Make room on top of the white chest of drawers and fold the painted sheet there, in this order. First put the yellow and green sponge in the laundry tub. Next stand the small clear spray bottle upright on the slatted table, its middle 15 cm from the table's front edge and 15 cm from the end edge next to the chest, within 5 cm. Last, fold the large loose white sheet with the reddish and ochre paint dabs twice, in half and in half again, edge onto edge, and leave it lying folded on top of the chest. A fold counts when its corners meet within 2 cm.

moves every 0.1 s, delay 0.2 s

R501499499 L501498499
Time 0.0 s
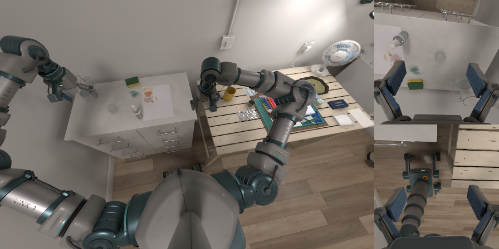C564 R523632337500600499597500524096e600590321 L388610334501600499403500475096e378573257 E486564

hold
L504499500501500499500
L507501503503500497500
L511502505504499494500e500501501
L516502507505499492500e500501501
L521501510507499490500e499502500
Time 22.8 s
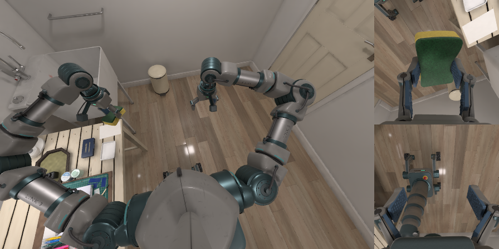C564 R523632337500600499597500524096e601590317 L415625326500600500404500528051e373588256 E486564

B575501500
B575501500
B575502500
B576502500
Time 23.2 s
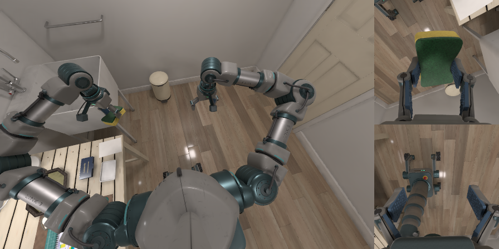C564 R523632337500600499597500524096e601590317 L415625326500600500404500528051e374588256 E486564

B574501500
B573501500
B573501500
B571501500
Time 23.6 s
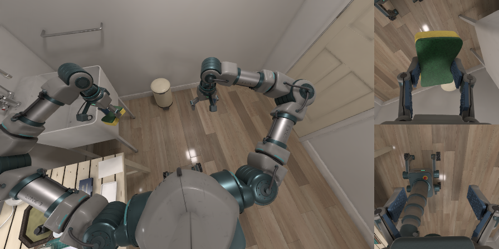C564 R523632337500600499597500524096e601590317 L415625326500600500404500528051e374588256 E486564

B570502500
B568502500
B567501500
B565501500
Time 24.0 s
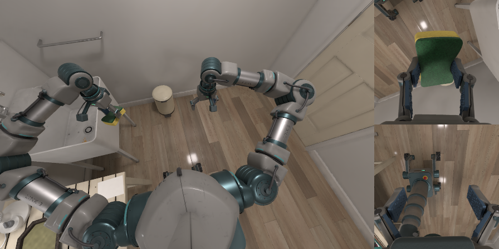C564 R523632337500600499597500524096e600590317 L415625326500600500404500528051e373588256 E486564

B563501500
B562501500
B560501501
B556502500
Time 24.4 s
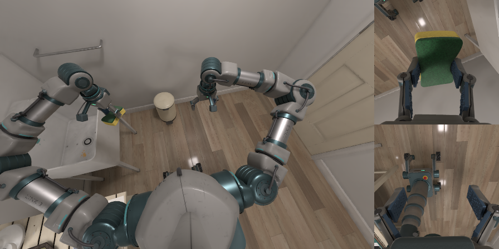C564 R523632337500600499597500524096e600590318 L415625326500600500404500528051e373588256 E486564

B554501500
B551501500
B547501500
B545501500
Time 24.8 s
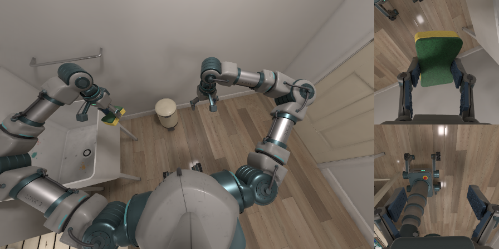C564 R523632337500600499597500524096e600590318 L415625326500600500404500528051e373588257 E486564

B542501500
B539501500
B536500500
B533500500
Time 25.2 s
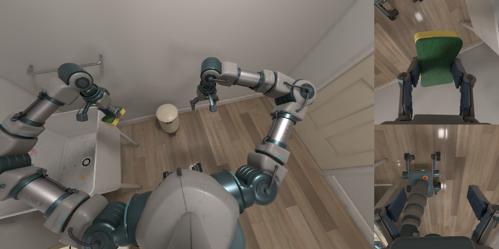C564 R523632337500600499597500524096e600590319 L415625325500600500404500528051e373588257 E486564

B529501500
B525501500
B521500500
B517500500
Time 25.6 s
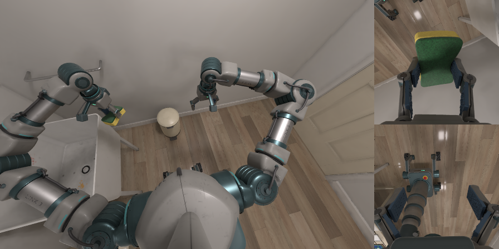C564 R523632337500600499597500524096e600590319 L415625325500600500404500528051e373588258 E486564

B514500500
B511500500
B507500500
hold
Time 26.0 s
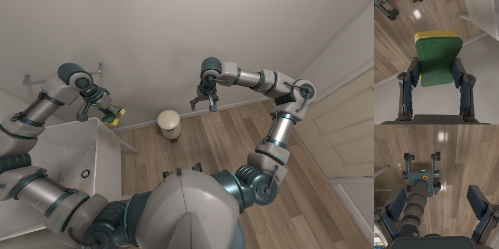C564 R523632337500600499597500524096e600590320 L415625326500600500404500528051e372588259 E486564

hold
hold
hold
hold
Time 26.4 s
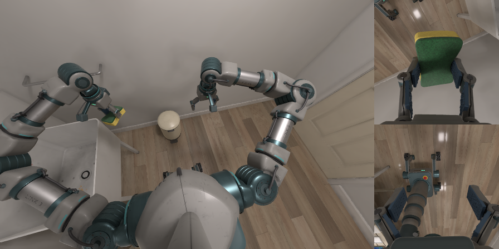C564 R523632337500600499597500524096e599590321 L415625326500600500404500528051e372588260 E486564

E501500
E513499
E538498
E571496
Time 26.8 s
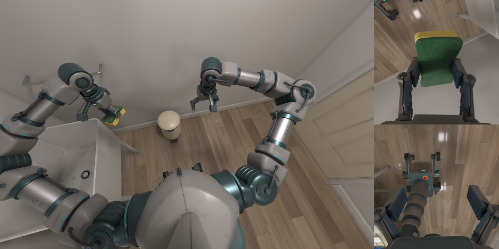C564 R523632337500600499597500524096e600590321 L415625326500600500404500528051e372588260 E486564

E603494
E627492
E642491
E647491
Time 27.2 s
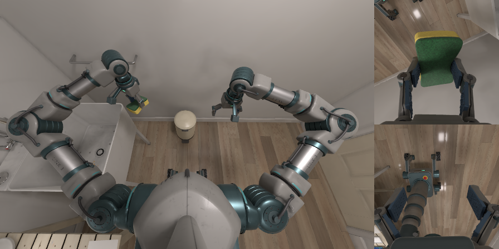C563 R554632325500600499600500492096e622590285 L448625348500600500417500556051e387589299 E504563

E640491
E621492
E593494
E558496
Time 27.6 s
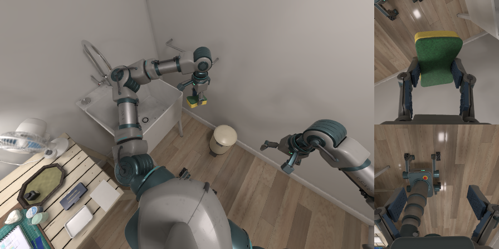C560 R600633270499600499572500431096e627591197 L532626355500600500472500596051e454589356 E543561

hold
hold
hold
hold
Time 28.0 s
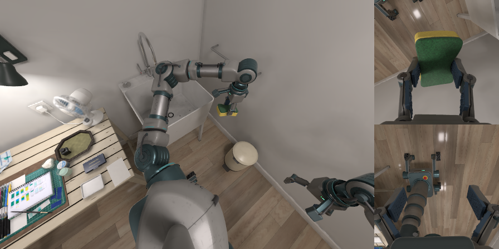C559 R605633250499600499557500418096e617591173 L555626347500600500491500600051e479590363 E555560

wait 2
L488500504
L475502510
L463504516
L454505521
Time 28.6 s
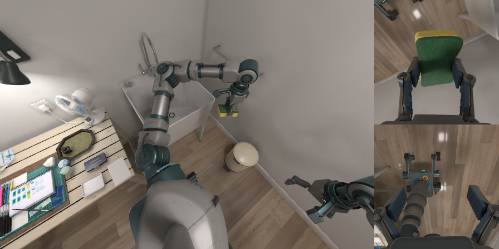C559 R605633250499600499557500418096e617591172 L554627348500600500492500600051e477590363 E555560

L451506523
L450506523
L450506523
L450506523
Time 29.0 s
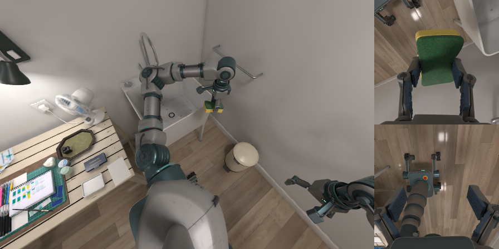C559 R605633250499600499557500418096e617591172 L536630356501600501492500600051e459597365 E555560

L450506522
L450506522500500501500
L451506522
L451507523500500501500
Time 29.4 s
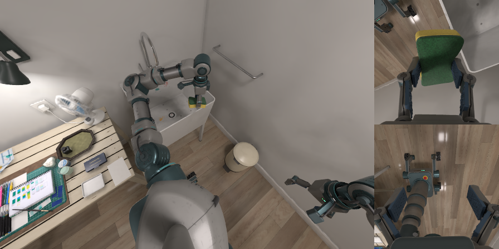C559 R605633250499600499557500418096e617591172 L515633367501600501492500600051e439605361 E555560

L451509522
L452513522
Re500499502 L456519522500498500500e474519481
L460527521500495498500
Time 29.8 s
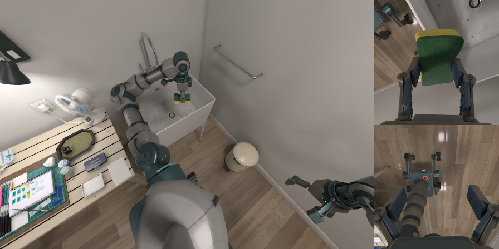C559 R606633250499600499557500418096e618591172 L493637377501600500492500600051e422613353 E555560

L467535519501493496500
L472541516502492495500
L478544514502491494500e482512480
L482542513502491494500e487511484
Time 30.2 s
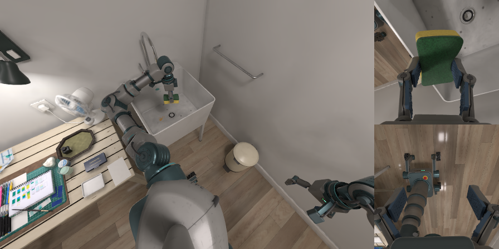C559 R606633249499600499557500418096e618591172 L476650387505600500486500599051e411621344 E555560

L486534510501493496500e491509488
L491523506501495497500
L495511503
L498503500
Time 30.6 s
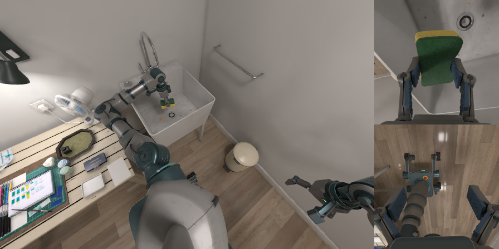C559 R606633249499600499557500418096e618591172 L467668393512599503473501596051e404626336 E555560

hold
hold
hold
hold
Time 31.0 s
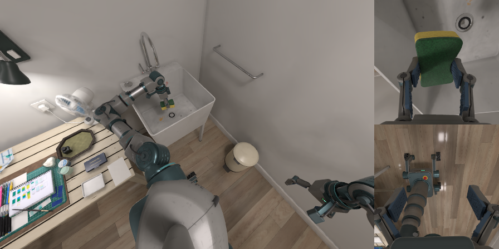C559 R606633249499600499557500418096e618591172 L466672394513599504471500596051e404626335 E555560

hold
L500497498
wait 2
L500498499
hold
L500505499
L500516498
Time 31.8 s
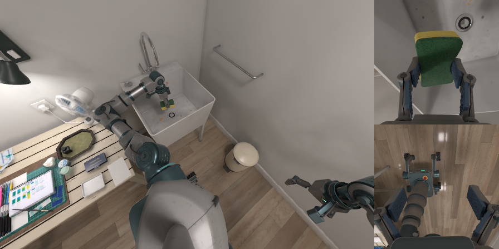C559 R606633250499600499557500418096e618591172 L466671394513599504471500596051e404626335 E555560

L500529498
L500540499e501502501
L500547499e502503502
L500550498e504503504
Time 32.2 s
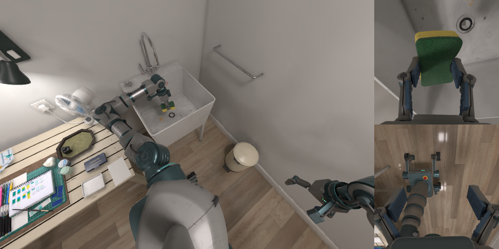C559 R606633250499600499557500418096e618591172 L466679394513599504471500596051e403626335 E555560

L500551498
L500551498e511489515
L499551498500500499500e517483521
L500551498e525481528
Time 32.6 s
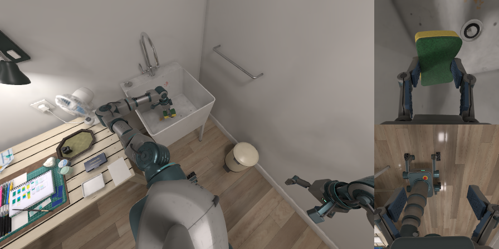C559 R606633250499600499557500418096e618591172 L467702394513599503471500596051e405627337 E555560

L500550498e533485531
L499552497e538495531
L500546499e540503528
L499540498e536510520
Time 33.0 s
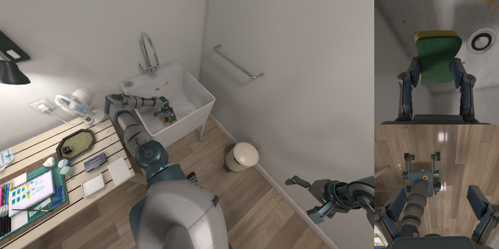C559 R606633249499600499557500418096e618591172 L466725394513599503471501596051e416620348 E555560

L500530498e527513514
L500521497e518513508
L500515499e512512504
L500513498e510512503
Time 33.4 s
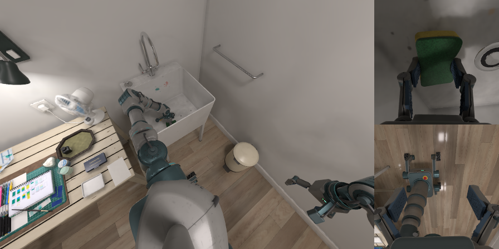C559 R606633249499600499557500418096e617591171 L466743394513599504471500596051e430623357 E555560

L500513498500500500500
L500513499
L500509499500500500513
L500503499
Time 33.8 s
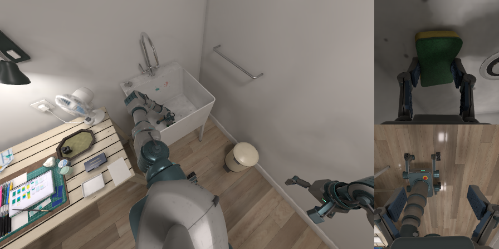C559 R606633249499600499557500418096e618591172 L466751394513599504471500596051e435628358 E555560

hold
hold
L500498499500500500514
hold
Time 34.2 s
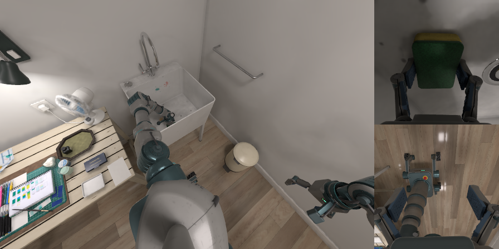C559 R606633249499600499557500418096e618591172 L466754394513599504471500596064e437630359 E555560

hold
hold
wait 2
L500486499
L500473499
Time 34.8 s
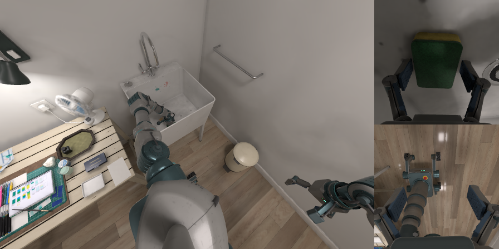C559 R606633249499600499557500418096e618591172 L466754394513599504471500596078e437630359 E555560

L500462499
L500457499500500500497
L500452499
L500449499500500500494
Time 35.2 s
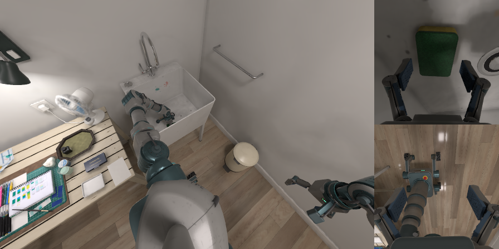C559 R606633249499600499557500418096e618591171 L466742394513599504471500596078e427622355 E555560

L500447499
L500446499500500500492
L500445499e477493481
L500445499500500500493e480494481
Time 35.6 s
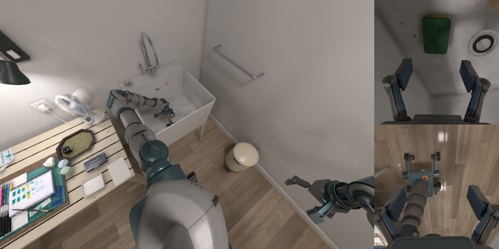C559 R606633249499600499557500418096e618591172 L466723394513599504471500596078e417616349 E555560

L500445499e485495485
L500446499499500500497
L501446500
L500446499499501500497
